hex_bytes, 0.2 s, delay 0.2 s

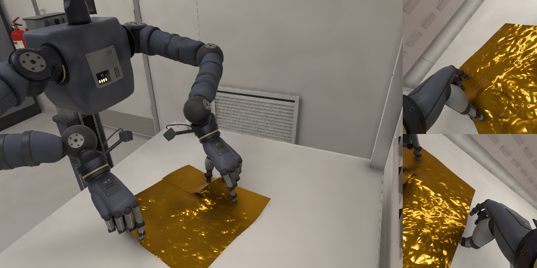R -201 497 471, 0 100 0, 72 0 -70, 42, tips 15 8 124, 15 86 126, 6 43 74, -10 40 66, -21 40 59. L 16 516 603, 1 100 -1, -60 1 80, 67, tips 15 13 123, 15 -96 126, 6 -44 74, -10 -40 66, -21 -39 60. Camera 1381, -4 49 87, 100 8 0

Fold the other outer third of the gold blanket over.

80280080F8008008008988008008008008008008008008008008008008008008008008008008008008004CD80080080080B7EF7FC800800800800800800800800800
